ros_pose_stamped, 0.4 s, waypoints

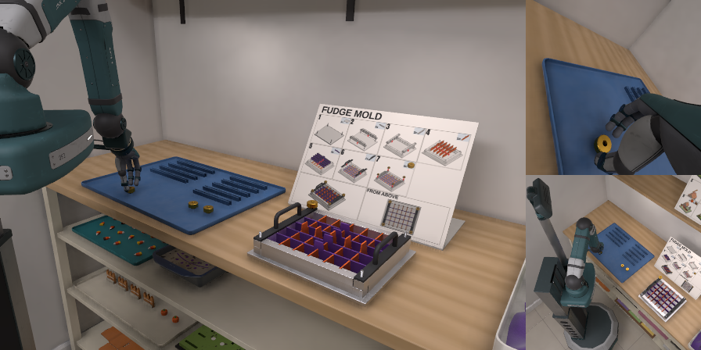R 121 483 882, 0 0 -100, 16 99 0, 35, tips 15 22 124, 24 72 125, 6 72 125. Base. Camera 437 -696 1309, 6 94 -33, 100 -7 0
pose: {position: {x: 0.1211, y: 0.4831, z: 0.8819}, orientation: {x: -0.079, y: -0.997, z: 0.001, w: 0.001}}
gripper: {position: 0.0347}
thumb: {thumb_x: 0.0152, thumb_y: 0.0221, thumb_z: 0.1241}
index: {index_x: 0.0235, index_y: 0.0719, index_z: 0.1252}
middle: {middle_x: 0.0061, middle_y: 0.0716, middle_z: 0.1251}
base: {forward: 0.0000, left: 0.0000, turn_left: 0.000}

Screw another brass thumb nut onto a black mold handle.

pose: {position: {x: 0.1210, y: 0.4819, z: 0.8701}, orientation: {x: -0.080, y: -0.997, z: -0.001, w: -0.001}}
gripper: {position: 0.0251}
thumb: {thumb_x: 0.0152, thumb_y: 0.0261, thumb_z: 0.1241}
index: {index_x: 0.0235, index_y: 0.0663, index_z: 0.1252}
middle: {middle_x: 0.0061, middle_y: 0.0646, middle_z: 0.1252}
base: {forward: 0.0000, left: 0.0000, turn_left: -0.001}
